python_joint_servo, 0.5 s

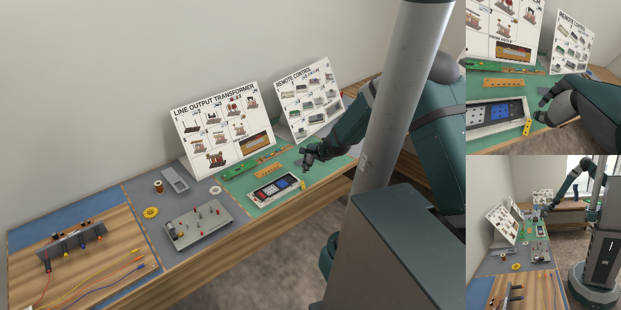R joints -88 44 105 -9 25, 56 609 88, -25 11 -96, 38 93 1, 3, tips 15 34 124, 16 61 125, 7 43 70. Torso joints 646. Base. Camera -348 -120 785, 15 78 -61, 97 -23 -6
arm.servo_j([-1.531, 0.766, 1.836, -0.161, 0.439])
arm.gripper.move(0.003)
arm.move_thumb(0.015, 0.034, 0.124)
arm.move_index(0.016, 0.061, 0.125)
arm.move_middle(0.007, 0.043, 0.070)
torso.move(0.646)
base.move(0.000, 0.000, 0.000)

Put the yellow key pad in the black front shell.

arm.servo_j([-1.533, 0.768, 1.844, -0.181, 0.428])
arm.gripper.move(0.009)
arm.move_thumb(0.015, 0.029, 0.125)
arm.move_index(0.015, 0.065, 0.126)
arm.move_middle(0.007, 0.043, 0.075)
